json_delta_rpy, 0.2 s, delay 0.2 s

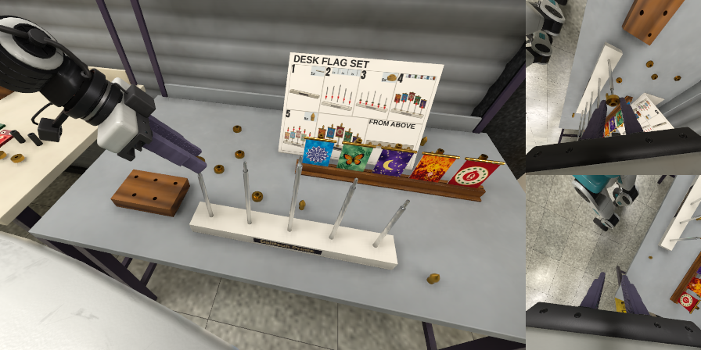R 300 -361 338, 0 1 -100, 87 50 0, 38. L 391 291 233, 43 -39 -82, 67 74 0, 31. Base. Head 25 48. Camera 141 33 557, 61 28 -74, 42 -91 0

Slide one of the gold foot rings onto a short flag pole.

{"left": {"position": {"x": -0.3, "y": -0.7, "z": -1.2}, "grip": 0.01}}
